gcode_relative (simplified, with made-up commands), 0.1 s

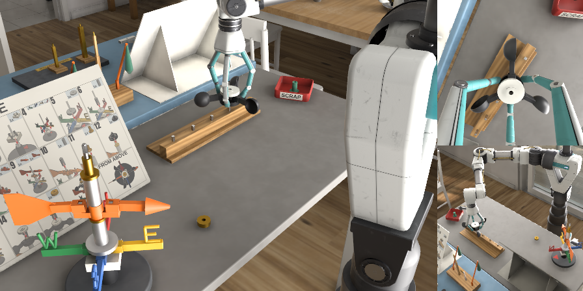R 552 -406 821, 0 0 -100, -99 15 0, 50, tips 0 -31 199, 29 16 199, -26 16 199. Base. Camera -72 625 1462, 45 -70 -55, -84 -54 0

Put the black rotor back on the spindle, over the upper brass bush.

G91 G1 X0.0 Y0.0 Z0.0 A0.0 B0.0 C0.0 S34.5
M100 (thumb) 0.0 0.9 0.0
M100 (index) -1.6 -0.6 -0.5
M100 (middle) 0.8 -1.2 0.0
